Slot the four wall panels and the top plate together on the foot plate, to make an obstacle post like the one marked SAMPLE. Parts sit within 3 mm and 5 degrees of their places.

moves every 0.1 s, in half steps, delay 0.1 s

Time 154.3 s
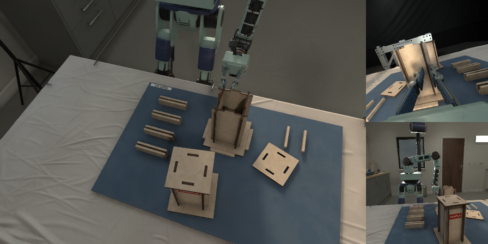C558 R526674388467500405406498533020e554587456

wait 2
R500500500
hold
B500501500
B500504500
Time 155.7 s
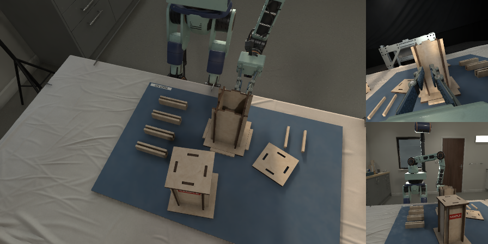C558 R543674383467500406406499533020e571587450

B500535500
B500536500
B500537500
B500537499
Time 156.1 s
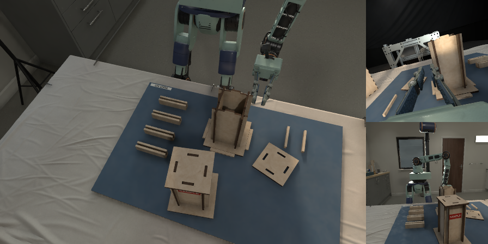C558 R558674377467500406406498533020e586587444

B500536499
B500536500
B500534500
B500532500
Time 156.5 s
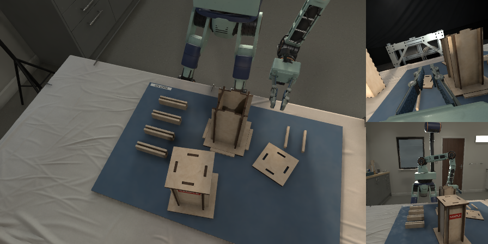C558 R573674372467500406406498533020e601587439

B500530500
B500527500
B500524500
B500520500
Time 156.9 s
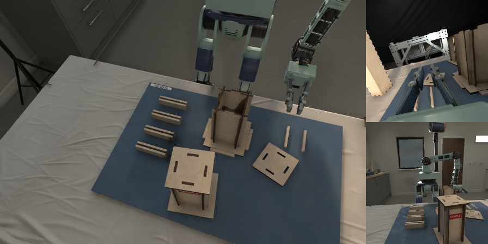C558 R584674368467500406406498533020e612587434

B500516500
B500512500
B500508500
hold
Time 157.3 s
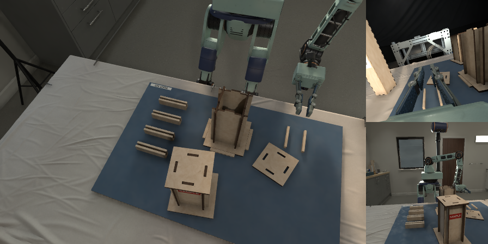C558 R590674366467500406406498533020e618587432

hold
hold
hold
hold
R498500494503500495507
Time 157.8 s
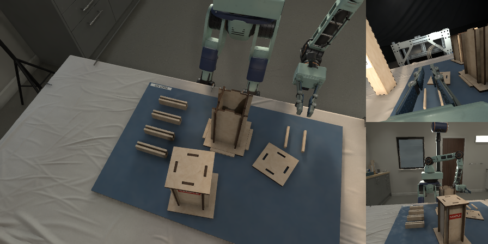C558 R590674366467500406406498533020e618587432

R494502487509502490513
R492502481514502483500
R489504478517502480508
R489502478521502478500
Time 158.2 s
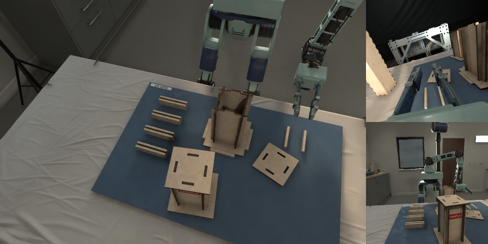C558 R588675362467510406406505534035e613578429

R489502481519502476507
R489504483519502476500
R489506483519502476507
R490504485519502476500
